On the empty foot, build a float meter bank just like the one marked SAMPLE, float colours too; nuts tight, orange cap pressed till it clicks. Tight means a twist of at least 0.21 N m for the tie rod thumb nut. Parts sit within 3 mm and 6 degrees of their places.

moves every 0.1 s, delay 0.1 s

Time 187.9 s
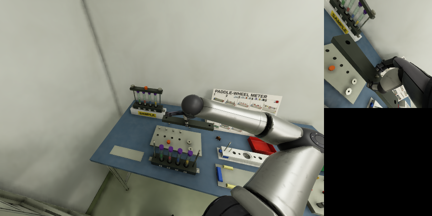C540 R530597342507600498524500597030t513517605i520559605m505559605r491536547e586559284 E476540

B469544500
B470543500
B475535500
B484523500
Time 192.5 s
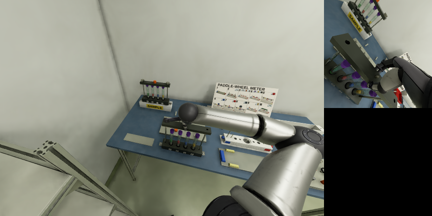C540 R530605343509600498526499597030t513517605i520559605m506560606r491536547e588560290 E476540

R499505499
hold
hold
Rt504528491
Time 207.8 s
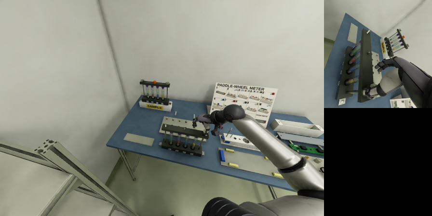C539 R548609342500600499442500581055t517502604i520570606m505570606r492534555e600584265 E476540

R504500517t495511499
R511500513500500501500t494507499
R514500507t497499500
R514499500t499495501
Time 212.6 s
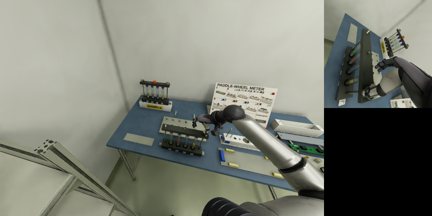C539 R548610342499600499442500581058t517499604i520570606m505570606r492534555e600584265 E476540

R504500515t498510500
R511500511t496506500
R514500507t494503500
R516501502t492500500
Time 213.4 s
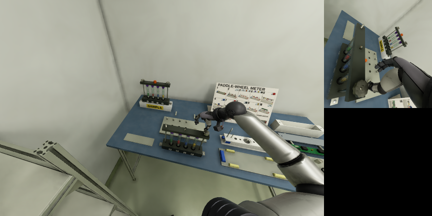C540 R554610346499600499442500581042t509516604i520570606m505570606r492534555e600585263 E476540

R500499472t501491500
R497499477t503494500
R497499488t503499500
Rt503502500
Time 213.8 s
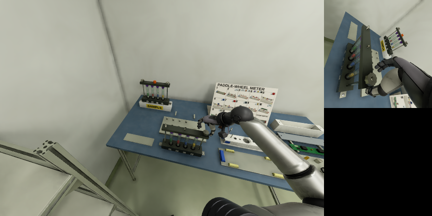C539 R555610339499600500442500581052t509505604i520570606m505570606r492534555e600588258 E476540

Rt502503500
hold
hold
R493500504t501501500
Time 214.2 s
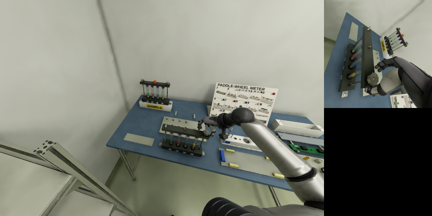C540 R555610338499600499442500581050t512507604i520570606m505570606r492534555e600588257 E476540

R488500509
R485500509
R485499506
R484499505
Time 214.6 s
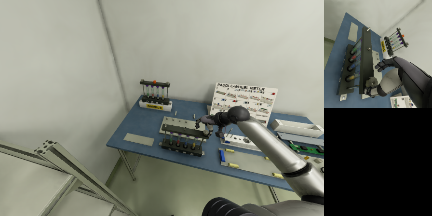C539 R551610340499600499442500581056t512501604i520570606m505570606r492534555e600586260 E476540

R484499507t501509501
R486500512t500510501
R491500515t499512501
R498500517t497512500
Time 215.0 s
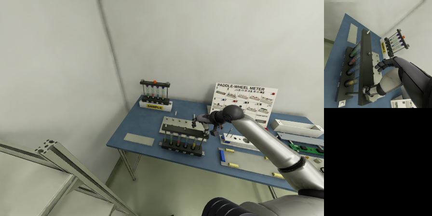C539 R547610343499600499442500581051t516506605i520570606m505570606r492534555e600584265 E476540

R505500516t495509499
R511500512
R515500507t496500499
R515499501t497497500
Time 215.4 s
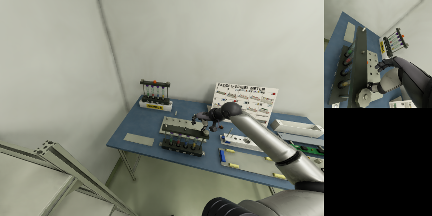C540 R549610347499600499442500581042t512515604i520570606m505570606r492534555e600583266 E476540

R514499496t499495500
R510500491t500493501
R505500487t501492501
R499500483t502490501
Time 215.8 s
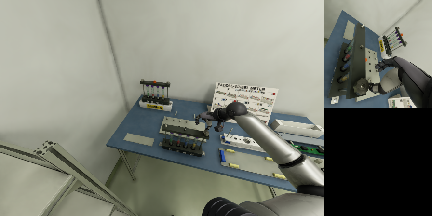C540 R554610345499600499442500581043t509514604i520570606m505570606r492534555e600585263 E476540

R493500482t504490500
R487500485t506492500
R483499490t509495500
R481499497t511501501
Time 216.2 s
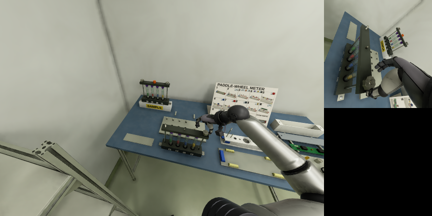C540 R552610341499600499442500581057t507500604i520570606m505570606r492534555e600586261 E476540

R481499504t510505501
R482500511t506508500
R486500516t502510500
R492500521t499508500
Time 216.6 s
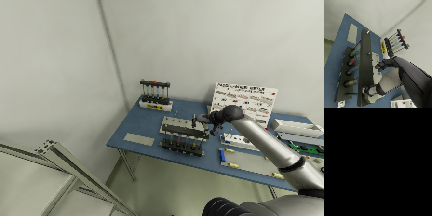C540 R547610343499600499442500581052t518505604i520570606m505570606r492534555e600584265 E476540

R497499524t497505500
R498499519t496501500
Rt496499500
hold
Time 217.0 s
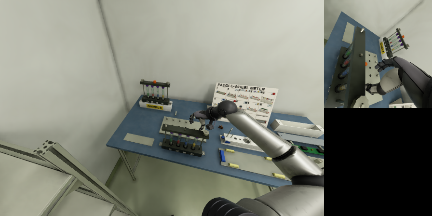C540 R546610349499600499442500581048t515509604i520570606m505570606r492534555e599581269 E476540

R499499500
hold
hold
R499492500
R500486501
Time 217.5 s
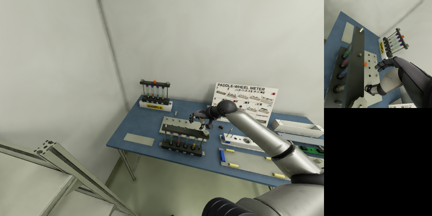C540 R546610350499600499442500581049t513508604i520570606m505570606r492534555e599581270 E476540

R502487506
R506496513t500503500i500498499m500498499
R511512524500497500500t500505500
R514526533500494499500t500502500i500498500m500498500
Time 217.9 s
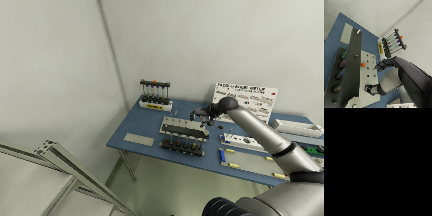C540 R547607352499600499442500581047t513510604i520569605m505569605r492534555e598580273 E476540

R517541536500490499500t500504500i500498500m500498500
R517550537501488499500t499499500i500500501m500499500
R517556535501487500500
R516558533501488500500i500501500
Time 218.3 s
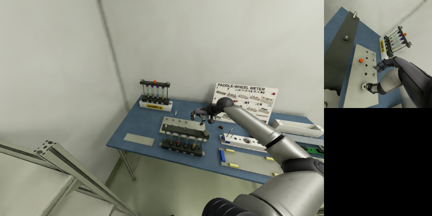C540 R553620364499600499433500574043t513512604i520568606m505567605r492534555e595576281 E476540

R515559530501488500500
R512557525501489500500
R508550517
R504539509
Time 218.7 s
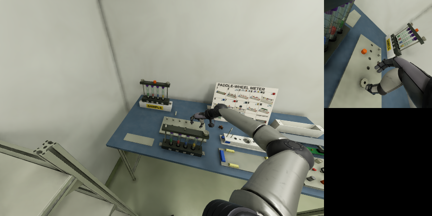C540 R557638373499600498424500565044t512511604i520568605m505567605r492534555e589574290 E476540

R501524503501499499500
hold
hold
hold
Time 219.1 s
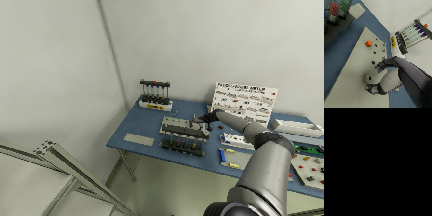C540 R559648376499600499422500563044t512511604i520568605m505567605r492534555e585575295 E476540

hold
R499504499
R499509499t500504500i500496500m500496500
R499513499t500505500i500495500
R499513500t500505500i500495500m500496500
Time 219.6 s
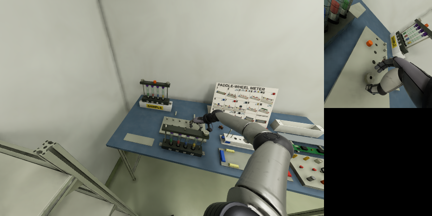C540 R559650376499600499422500563040t512512604i520566605m505565605r492534555e584576296 E476540

R499509500t500504500i500495500m500496500
Rt500504500i500495500m500496500
Rt500504500i500495500m500496500
Rt500504500i500494500m500496500
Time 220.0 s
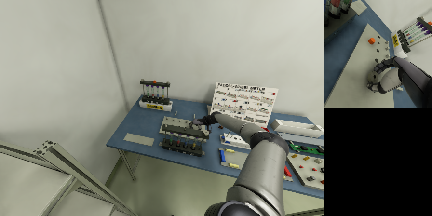C540 R558653376499600499422500563030t512517604i520560605m505560605r492534555e583576297 E476540

Rt500504500i500494500m500496500
Rt500499500i500499500m500496501
Rm500496500
Rt501506499i499496499m500499499
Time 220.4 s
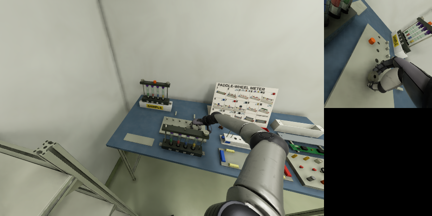C540 R558653376499600499422500563026t512518605i520557606m505557605r492534555e583576297 E476540

Rt501512498i499493499m500498499r500500498
Rt501510498i499495499m500499499
R498492498t501510498i499494498m500498499r500500497
R497479498t501510498m500497499
